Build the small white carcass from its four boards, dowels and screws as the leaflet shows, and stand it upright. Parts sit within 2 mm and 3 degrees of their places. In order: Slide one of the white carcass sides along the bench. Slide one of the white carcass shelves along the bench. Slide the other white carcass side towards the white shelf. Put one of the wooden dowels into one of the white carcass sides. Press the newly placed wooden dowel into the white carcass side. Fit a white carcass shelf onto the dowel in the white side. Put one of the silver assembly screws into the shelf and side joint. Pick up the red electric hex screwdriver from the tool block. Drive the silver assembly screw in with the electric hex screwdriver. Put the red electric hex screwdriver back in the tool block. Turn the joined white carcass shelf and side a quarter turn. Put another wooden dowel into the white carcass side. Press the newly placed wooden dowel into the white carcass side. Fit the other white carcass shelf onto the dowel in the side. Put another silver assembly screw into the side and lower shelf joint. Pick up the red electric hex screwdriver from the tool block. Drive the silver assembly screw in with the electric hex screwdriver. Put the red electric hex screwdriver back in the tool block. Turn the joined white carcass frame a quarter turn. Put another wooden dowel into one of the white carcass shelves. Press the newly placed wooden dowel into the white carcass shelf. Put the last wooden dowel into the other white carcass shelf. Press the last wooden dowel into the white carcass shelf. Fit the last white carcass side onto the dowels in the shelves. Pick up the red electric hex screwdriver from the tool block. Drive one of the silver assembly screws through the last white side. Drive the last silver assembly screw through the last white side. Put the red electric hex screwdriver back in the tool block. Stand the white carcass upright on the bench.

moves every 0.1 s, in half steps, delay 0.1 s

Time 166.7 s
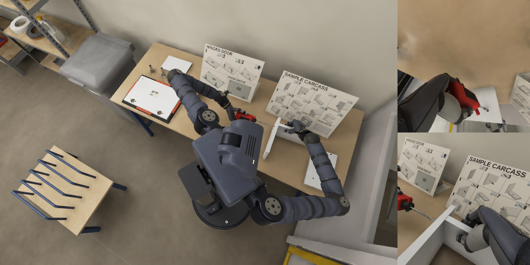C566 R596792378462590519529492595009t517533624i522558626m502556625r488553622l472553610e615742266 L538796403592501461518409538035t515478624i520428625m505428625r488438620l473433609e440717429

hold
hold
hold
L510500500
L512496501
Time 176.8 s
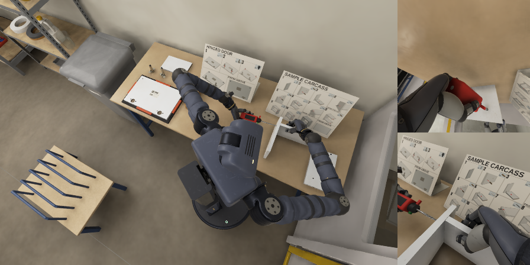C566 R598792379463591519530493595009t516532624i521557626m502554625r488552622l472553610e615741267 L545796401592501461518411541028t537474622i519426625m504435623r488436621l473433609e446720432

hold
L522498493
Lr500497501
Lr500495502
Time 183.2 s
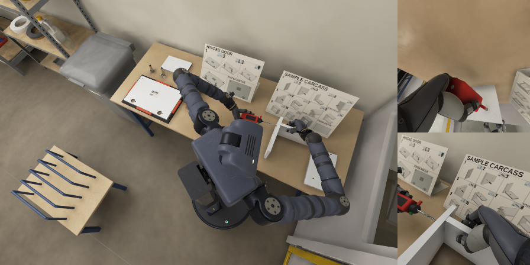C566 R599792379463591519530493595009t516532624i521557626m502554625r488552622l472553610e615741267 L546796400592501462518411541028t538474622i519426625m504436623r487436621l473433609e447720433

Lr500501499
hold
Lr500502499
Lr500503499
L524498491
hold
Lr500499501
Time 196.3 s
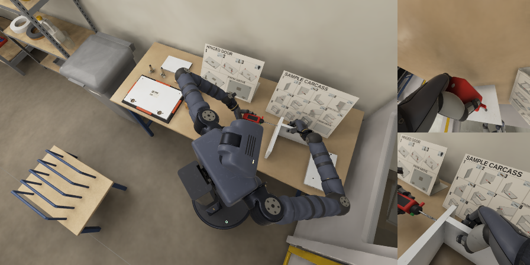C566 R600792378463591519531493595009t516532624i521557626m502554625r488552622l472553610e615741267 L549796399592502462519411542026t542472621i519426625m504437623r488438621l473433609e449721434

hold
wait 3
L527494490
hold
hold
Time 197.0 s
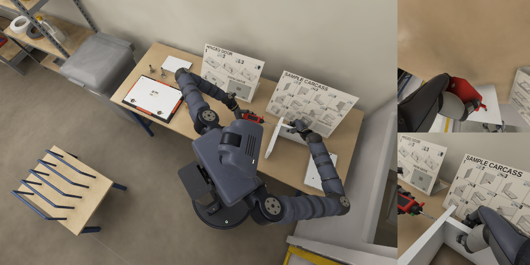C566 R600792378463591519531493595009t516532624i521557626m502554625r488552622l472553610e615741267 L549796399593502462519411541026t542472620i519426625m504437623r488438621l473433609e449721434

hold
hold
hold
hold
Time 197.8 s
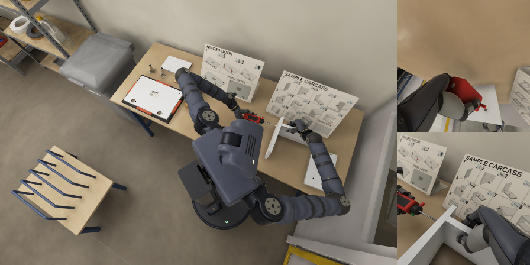C566 R600792378463591519531493595009t516532624i521557626m502555625r488552622l472553610e615741267 L550796399592502462519411542026t542472620i519426625m504437623r488438621l473433609e449721434

L527496490
hold
hold
hold
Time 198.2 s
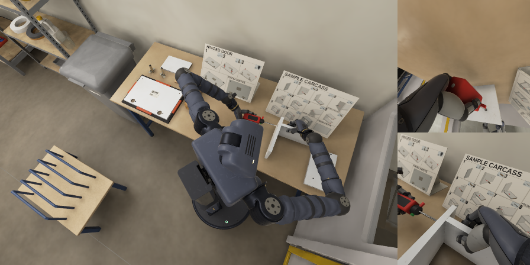C566 R600792378463591519531493595009t516532624i521557626m502555625r488552622l472553610e615741267 L550796399593502462519411542025t542472620i519426625m504437622r488438621l473433609e450721434

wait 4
L527494490
hold
L529494490
hold
hold
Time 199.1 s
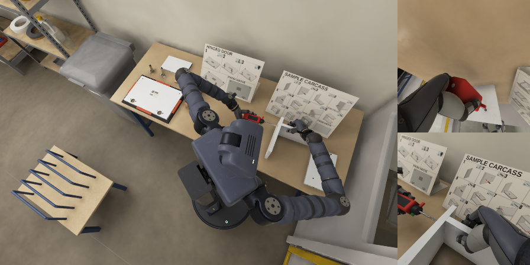C566 R600792378463591519531493595009t516532624i521557626m502555625r488552622l472553610e615741267 L550796399593502462519411541025t542472620i519426625m504437622r488438621l473433609e450721434

hold
hold
hold
L527494490
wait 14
L529496490
hold
L527496490
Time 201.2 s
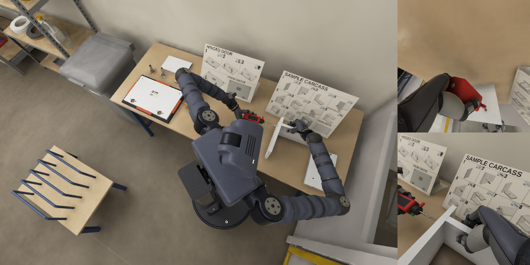C566 R600792378463591519531493595009t516532624i521557626m502555625r488552622l472553610e615741267 L550796399593502462519411541025t542472620i519426625m504437622r488438621l473433609e450721434

hold
hold
hold
hold
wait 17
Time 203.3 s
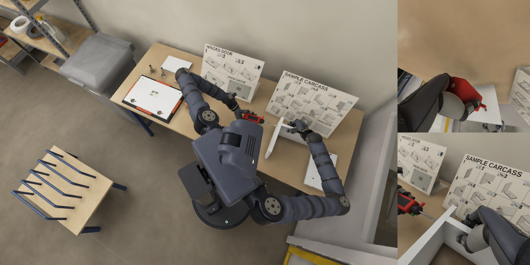C566 R600792378463591519531493595009t516532624i521557626m502555625r488552622l472553610e615741267 L550796399593502462519411541026t542472620i519426625m504437622r488438621l473433609e450721434

hold
hold
hold
hold
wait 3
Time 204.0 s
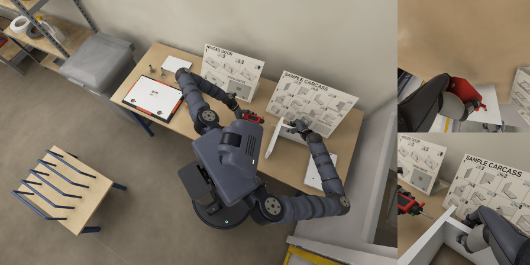C566 R600792378463591519531493595009t516532624i521557626m502555625r488552622l472553610e615741267 L550796399593502462519411541025t542472620i519426625m504437622r488438621l473433609e450721434

hold
hold
hold
L515496495498502500500
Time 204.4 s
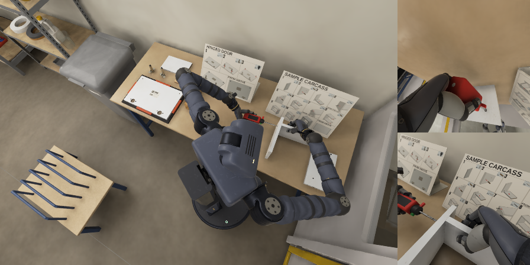C566 R600792378463591519531493595009t515532624i521557626m502555625r488553622l472553610e615741267 L550796399592502462520411542024t544472620i518427625m504438622r488438621l473433609e450721434

L506498501491500504500
L502498500489500504500
L500498500489500504500
L500498502491502504500t483459482
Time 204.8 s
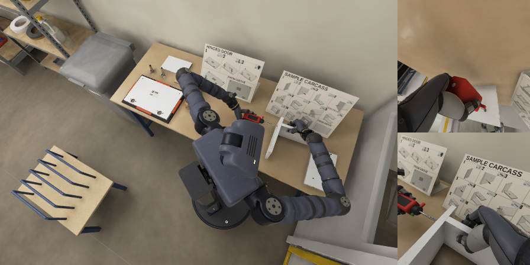C566 R600792379463591519531492595009t516532624i521557626m502555625r488553622l472553610e615741267 L550796399592503462523416548026t542472621i519426625m504437623r488438621l473433609e450721434

L499498504493502503500
L495498503493502503500
R484528500 L490500506493502503500
R492520498498500502500 L481500510t486459481
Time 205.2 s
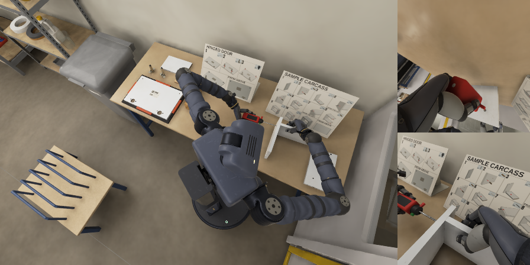C566 R598792379462591519530492595009t516532624i521557626m502555625r488553622l472553610e615741267 L548796400592504461526420554027t539473621i520425625m504435623r488438621l473433609e450721434

R503512497498502500500 L474500515
R511506496498502498500 L479500510
R513502497498502498500t504539481i498478490m502491495r500495497 Lt490459480m500511496
R513502497t501514496i499492497m501497498r500498499
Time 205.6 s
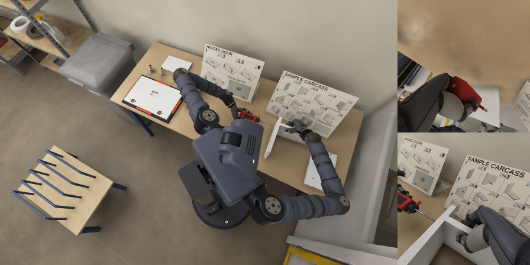C566 R598791379462591519530492595009t517532624i522557626m502555625r488553622l472553610e615742267 L543796402592503461526421555029t537473622i521425626m504433624r488438621l473433609e446720433

R509502498t500499500i500501500m500501500r500501500l500501500
R505502497t500498500i500502500m499502500r500502500l500503500 Lt492459480i499532490
R500502498t500497500i500503500m499503500r500503500l500504500
Rt499497499i500503499m499504499r501504500l500505500 L500500500
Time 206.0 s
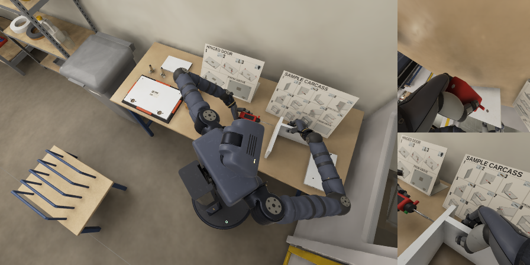C566 R600791379463591519530493595014t517530624i521559626m502557625r488554622l472554610e615741266 L544796402592503461527421555029t537473622i520425626m503434624r488438621l473433609e446720433

R500500500t499491500i500511499m500512500r501511499l501513500
Rt499485500i500518499m501517500r499521500l500522500 Lt493459480i502531490
Rt499488500m501515500r500517500l500516500
Rm501510500r500510500l500512499
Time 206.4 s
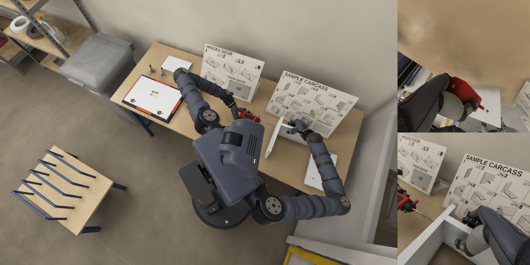C566 R600792378463591519531493595034t516521624i521571625m502569625r488566622l472569610e615741266 L544796402592503461527421555028t537473622i518425626m503434624r488438621l473433609e447720433

Rt499498500m501505500r500506499l500506499 Lt494460481
hold
Rm501501500
Lt494460481
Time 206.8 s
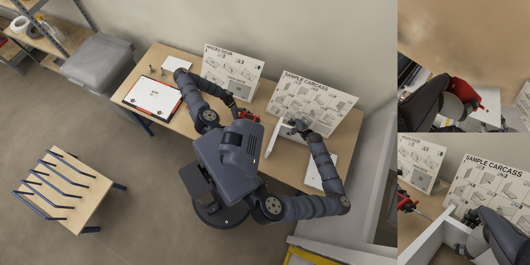C566 R600792379463591519531493595050t515514624i521579625m503579625r488579621l472581609e615741266 L544796402592503461527421555027t538472622i518425625m503434624r488438621l473433609e447720433

hold
hold
hold
hold
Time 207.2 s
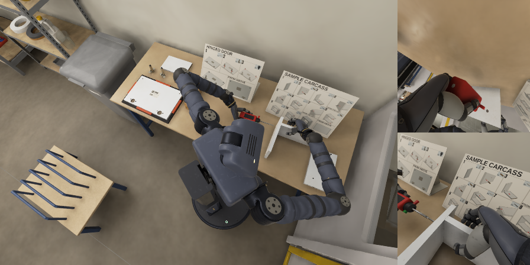C566 R600792379463591519531493595050t515514624i521579625m504579625r488580621l472581609e615741267 L544796402592503461527421555027t539472621i518425625m503435624r488438621l473433609e447720433

L498498498
hold
Rt500501500
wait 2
R503492497 L483476513507504504500
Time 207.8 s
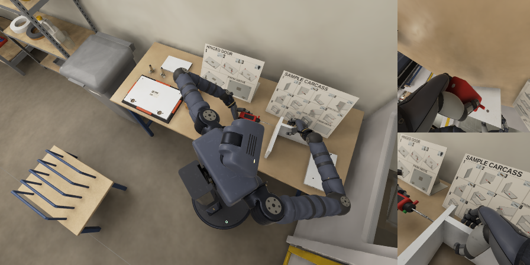C566 R600792379463591519531493595049t515515624i521579625m504579625r488580621l472581609e615741267 L544796402592503461527421555027t539472621i518425625m503435624r488438621l473433609e446720433

R507482495 L463452527517508508500
R507474495 L450436534521510515500
R507470495 L442432539524510520500
R507460495 L440436542526510522500
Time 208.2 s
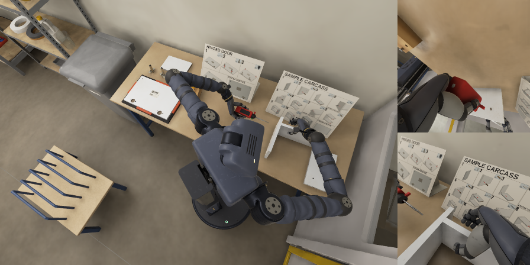C566 R601788378463591519531493595049t515515624i521579625m504579625r488580621l472581609e616740266 L535786408589516457536418543027t539472621i518425625m503435624r488438621l473433609e437715428

R507452495 L440442540525510524500
R507446497 L440448538525510526500
R502448498e508468500 L439452536523510526500e469494473
R500466500 L439456534523510526500
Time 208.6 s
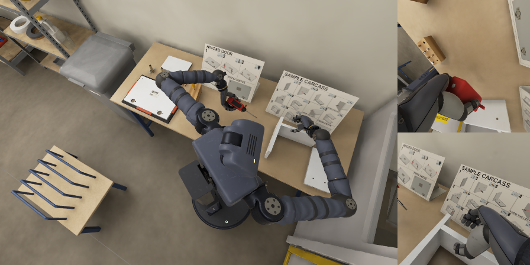C566 R603777377463591519531493595049t515515624i521579625m504579625r488580621l472581609e617735265 L521775416580541456555420524027t539472621i518425625m503435624r488438621l473433609e426711419

L438458531525508524500
L436462529525508526500
R500500498 L437464527523508526500
L434468529523508526500
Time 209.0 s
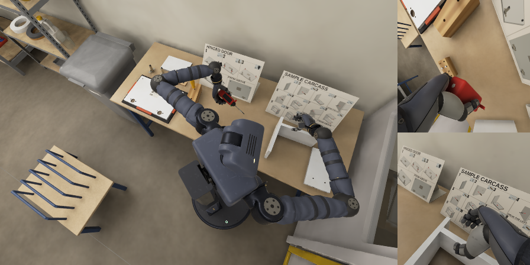C566 R603774377463591519531493595049t515515624i521579625m504579625r488580621l472581609e618732265 L507767423567563461570429506027t539472621i518425625m503435624r488438621l473433609e420709414

L432472528525508526500
L431474526525508526500t494460481i502530491e484492478
L429476525525508526500e483494476
L429478525525508526500e480482471
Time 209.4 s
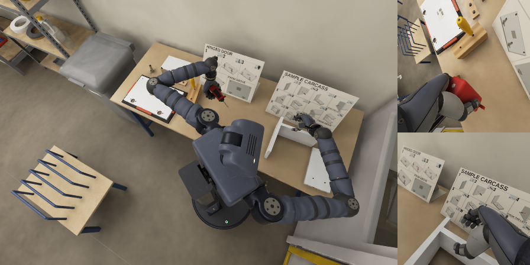C566 R603774377463591519531493595049t515515624i521579625m504579625r488580621l472581609e618732265 L491762430551581471583444490027t539472621i518425625m503435624r488438621l473433609e416706409

L427482523525508524500e481462463
L427486523525508524500e484450460
L427488523525508526500e485446458
L425490524525508526500e487452456
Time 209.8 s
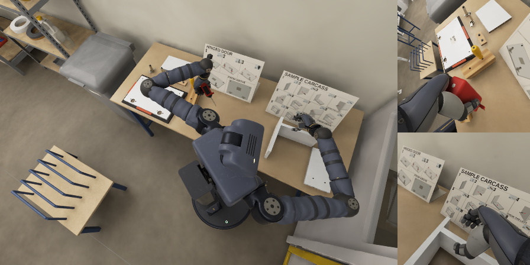C566 R603774377463591519531493595049t515515624i521579625m504579625r488580621l472581609e618732265 L475759436533593485590464476026t540472621i517425625m503435624r488438621l473433609e412699401

L425494524525508524500
L429498525525508524500
L431502524525508524500
L440504522522508521500
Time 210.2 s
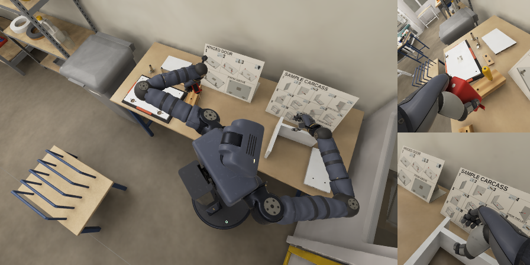C566 R603774377463591519531493595049t515515624i521579625m504579625r488580621l472581609e618732265 L458759442515599501593487466026t540472621i517425625m503435624r488438621l473433609e409691391

L453506518517508518500
L466506513511504515500
L477504509508502510500
L491500504505502505500
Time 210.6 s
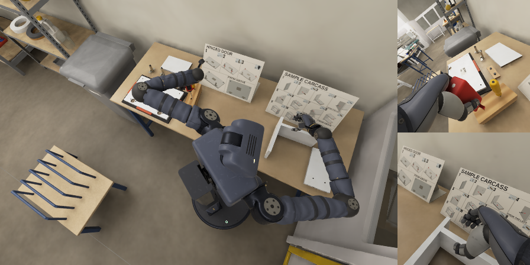C566 R603774377463591519531493595049t515515624i521579625m504579625r488580621l472581609e618732265 L448760446503599512592502461026t540472621i517425625m503435624r488438621l473433609e408687386

L498498500
hold
hold
hold
L498502500e498506500
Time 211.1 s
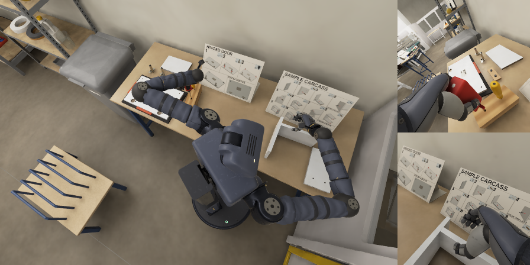C566 R603774377463591519531493595049t515515624i521579625m504579625r488580621l472581609e618732265 L447760447501599513592504460026t540472621i517425625m503435624r488438621l473433609e408686386

L498508500500502502500e496508501
L498510500
L500510500500502500500
L500508500500502500500
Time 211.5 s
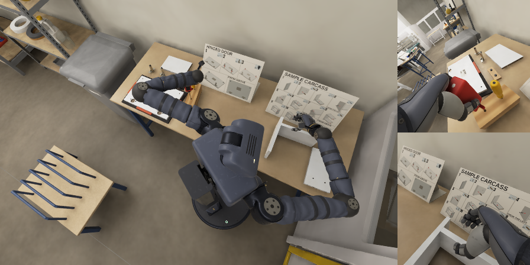C566 R603774377463591519531493595049t515515624i521579625m504579625r488580621l472581609e618732265 L446763447500599513591505459026t540472621i517425625m503435624r488438621l473433609e408687387

L500506498
L500506498
L500506500
L500506500
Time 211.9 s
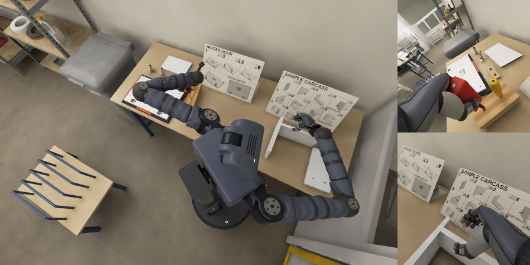C566 R603774377463591519531493595049t515515624i521579625m504579625r488580621l472581609e618732265 L446765447501599512591505458026t540472621i517425625m503435624r488438621l473433609e409688388

L500506498
hold
hold
hold
L498508500
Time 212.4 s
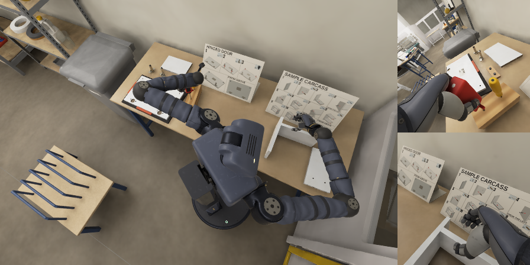C566 R603774377463591519531493595049t515515624i521579625m504579625r488580621l472581609e618732265 L447766447501599513591505458026t540472621i517425625m503435624r488438621l473433609e409688388

L498520500
L500528500
L502528500
L500526498
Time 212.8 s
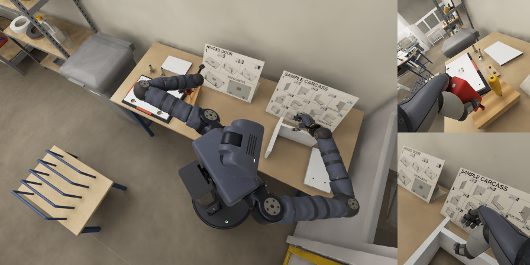C566 R603774377463591519531493595049t515515624i521579625m504579625r488580621l472581609e618732265 L446770447501599513591505458026t540472621i517425625m503435624r488438621l473433609e409688390

L500522498
L500518498
L500514500
L500512500e501510506
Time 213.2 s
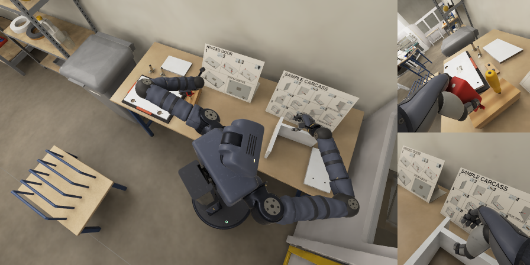C566 R603774377463591519531493595049t515515624i521579625m504579625r488580621l472581609e618732265 L446776447501599513591505458026t540472621i517425625m503435624r488438621l473433609e411690393

L500510498
L500508498
L500508498
hold
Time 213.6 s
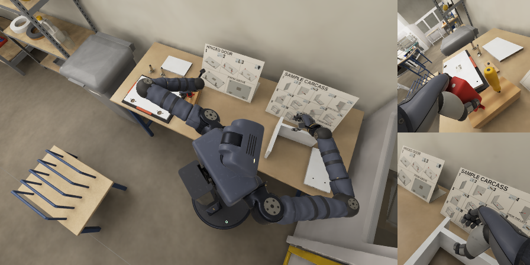C566 R603774377463591519531493595049t515515624i521579625m504579625r488580621l472581609e618732265 L446779447501599513591505458026t540472621i517425625m503435624r488438621l473433609e411691395

L500500500
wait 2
Lt496469488i502522494m500507497
Lt498489497i501508499m500502499
L500500498t500501500i500499500m500499500r500499500l500499500
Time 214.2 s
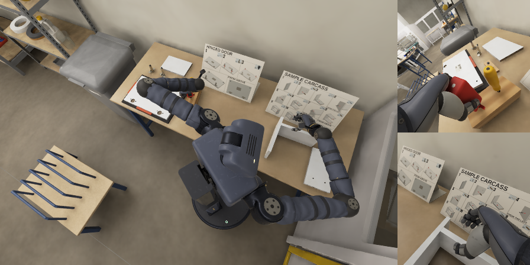C566 R603774377463591519531493595049t515515624i521579625m504579625r488580621l472581609e618732265 L446780447501599513591505458027t540472621i518425625m503435623r488438621l473433609e411691395

Lt500502500i500498500m500498500r500497500l500497500
Lt500502500i500497500m500497500r500496500l500496500
L500500500t499503500i499496500m500496500r500495500l500495500
Lt488515502i501488500m501487501r500486501l500487500
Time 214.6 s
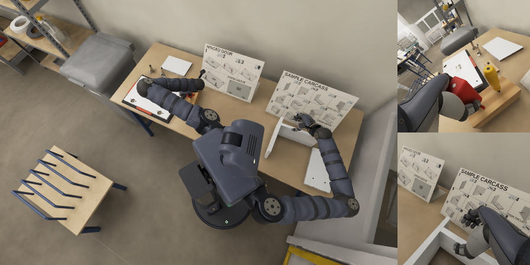C566 R603774377463591519531493595049t515515624i521579625m504579625r488580621l472581609e618732265 L446780447501599513591505458033t541476621i517422626m503432624r488434621l472429609e411691395

Lt484523502i502482499m501482501r500484501l501484500
Lt477521501i504484499m501486501r500484501
Lt485507501i503496500r500490500
Lt492498500i501505500m500497500l500498500
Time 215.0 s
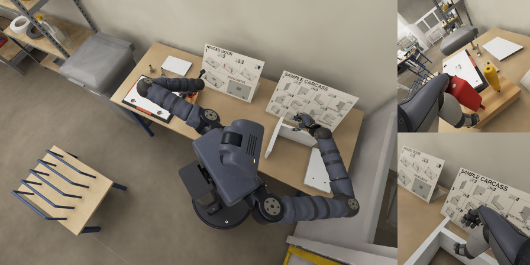C566 R603774377463591519531493595049t515515624i521579625m504579625r488580621l472581609e618732265 L446780447501599513591505458074t520498624i520403625m504415625r488416622l473413609e411691395

Li500509500m500499500l499498500
Lt499497500i500507500
hold
hold
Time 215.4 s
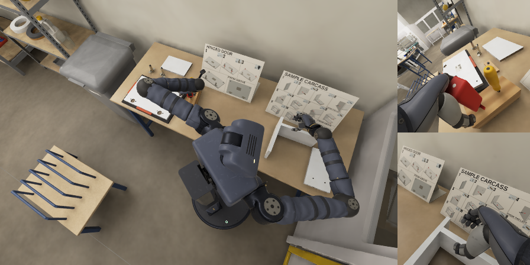C566 R603774377463591519531493595049t515515624i521579625m504579625r488580621l472581609e618732265 L446780447501599513591505458066t515494624i521413625m504413625r488413622l472410609e411691395

L500488498
L499478496
L499468494
L499460494
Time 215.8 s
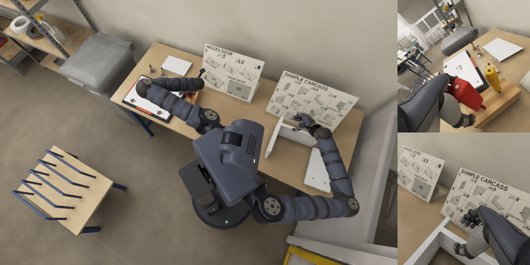C566 R603774377463591519531493595049t515515624i521579625m504579625r488580621l472581609e618732265 L446777446501599513591505458065t515493624i521413625m504413625r488413622l472411609e411690394

L499446494e488490469
L500436492e488490463
L500432492e490486463
L500438492e493486468
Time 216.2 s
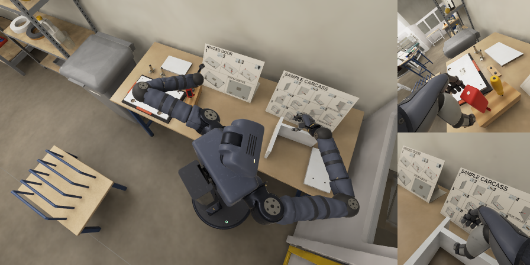C566 R603774377463591519531493595049t515515624i521579625m504579625r488580621l472581609e618732265 L446764445500599513591505459065t515493624i521413625m504413625r488413622l472411609e408687387

L499462494
hold
hold
hold
